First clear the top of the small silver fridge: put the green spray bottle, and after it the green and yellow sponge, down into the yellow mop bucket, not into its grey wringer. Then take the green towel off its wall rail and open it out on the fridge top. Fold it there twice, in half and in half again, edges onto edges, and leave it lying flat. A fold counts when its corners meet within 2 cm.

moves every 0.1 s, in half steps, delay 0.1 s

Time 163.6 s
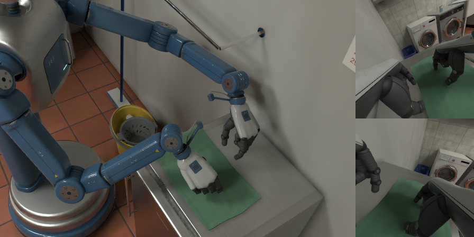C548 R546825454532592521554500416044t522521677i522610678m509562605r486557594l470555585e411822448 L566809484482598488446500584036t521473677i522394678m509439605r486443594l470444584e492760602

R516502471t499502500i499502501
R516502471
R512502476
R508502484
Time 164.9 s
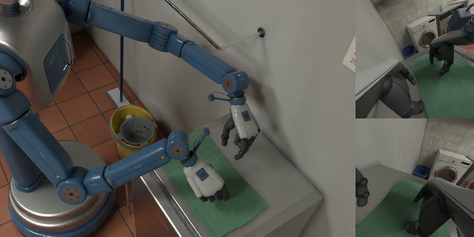C548 R551822445532592521554500416041t521524677i521611678m509562605r486557594l470555585e414818445 L567809484482598488446500584036t521473677i522394678m509439605r486443594l470444584e492761602

R430450496498500504500t501501500i501500500 L496506481496498505500
R408474492497500507500t501511499i501491499m500500498r500500498l501501498e463510473 L497508472495498506500
R399492489496500508500t500501500i500499500m499500500r500500501l501500500 L499510468495498506500
R399498489496500508500t500504500i500495500r500500499l500500499 L499512468496498505500
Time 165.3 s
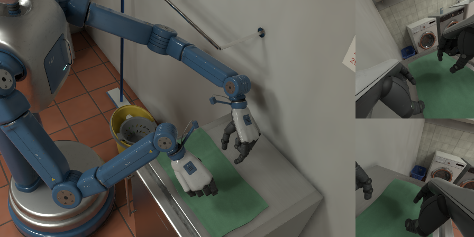C548 R537814444530593518553499415031t522531676i522604677m509562604r486557593l470556584e410819441 L566810479478596486445500584036t521473677i522394678m509439605r486443594l470444584e492761597

R414498493497498510500t499495500i499503500m500500501r500500501l500500501 L498512474496498505500
R436498497 L499508481
R459498498i500502500 L500504490498498501500
hold
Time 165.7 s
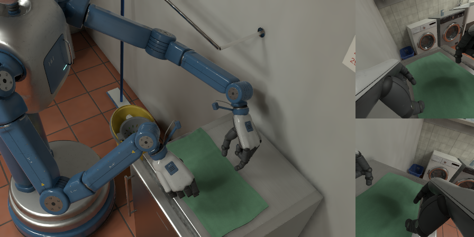C548 R521814443527595517554499416035t521527676i521606678m509562605r486557594l470555585e399823437 L566813473474595484445500583036t521473677i522394678m509439605r486443594l470444584e491761590

R494498502
R500498503500500503500 L498496504
hold
hold
